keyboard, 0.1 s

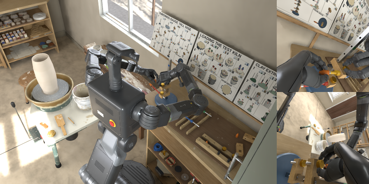R 177 1124 1328, -5 89 44, -99 0 -12, 18, tips 15 30 124, 24 65 125, 6 62 125, -10 40 63, -21 39 57. L 127 1154 1406, 49 36 -79, -85 0 -53, 8, tips 15 -35 125, 23 -59 125, 7 -57 126, -10 -43 56, -22 -41 51. Base. Camera 1315, 0 67 74, 100 0 0

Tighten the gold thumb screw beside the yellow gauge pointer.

R> e9 x15 thumb 0 1 -1 middle 0 -1 -1 little 0 1 -1 L> x8
